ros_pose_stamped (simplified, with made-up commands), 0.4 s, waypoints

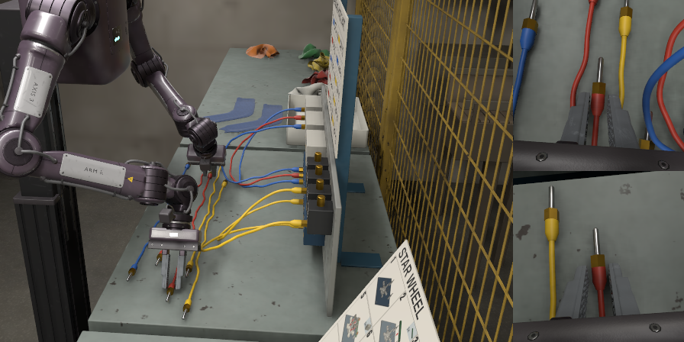R 313 -364 16, -1 -55 -84, -100 2 0, 20. L 322 209 25, 0 55 -84, 100 -1 0, 17. Base. Camera 546 -1401 771, -4 91 -42, 100 6 2
right_pose: {position: {x: 0.3129, y: -0.3640, z: 0.0155}, orientation: {x: 0.672, y: -0.683, z: 0.199, w: 0.204}}
right_gripper: {position: 0.0201}
left_pose: {position: {x: 0.3217, y: 0.2090, z: 0.0251}, orientation: {x: -0.682, y: -0.673, z: -0.203, w: 0.202}}
left_gripper: {position: 0.0169}
base: {forward: 0.0000, left: 0.0000, turn_left: 0.000}

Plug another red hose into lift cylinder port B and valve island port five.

right_pose: {position: {x: 0.3123, y: -0.3636, z: 0.0132}, orientation: {x: 0.673, y: -0.683, z: 0.198, w: 0.203}}
right_gripper: {position: 0.0203}
left_pose: {position: {x: 0.3212, y: 0.2113, z: 0.0140}, orientation: {x: -0.683, y: -0.673, z: -0.202, w: 0.201}}
base: {forward: 0.0002, left: 0.0000, turn_left: 0.000}
